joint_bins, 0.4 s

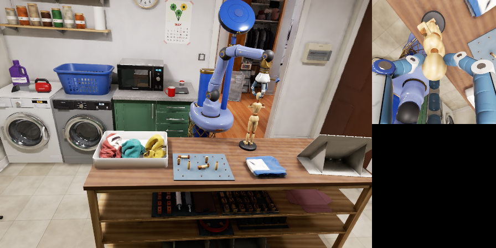R joints -35 6 -2 84 1 90 100, 388 219 410, 0 0 -100, 39 -92 -1, 32, tips 0 -24 146, 21 12 146, -20 12 146. Torso joints 593. Base. Camera 1718 -512 860, -88 17 -44, 15 99 7

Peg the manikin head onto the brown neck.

128 128 128 131 128 125 128 60 128 121 130 136 133 131 120 133 131 128 128 128 128
